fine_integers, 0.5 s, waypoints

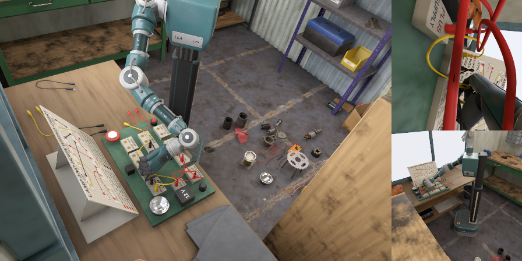R 591 -30 845, -13 -82 -55, 99 -12 -6, 1, tips 17 35 107, 18 57 109, 7 45 63, -10 43 56, -22 42 51. Base. Camera 1211 182 1791, -67 -3 -74, -19 97 14
59131,-3020,84476,17312,15844,-9819,58,1688,3510,10665,1837,5665,10857,651,4472,6302,-1023,4325,5616,-2203,4170,5061,0,0,0

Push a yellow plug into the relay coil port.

59041,-2954,84221,17298,15941,-9731,0,1880,4610,10065,2046,4561,10158,658,4485,6388,-993,4280,5721,-2168,4172,5048,-14,-3,4
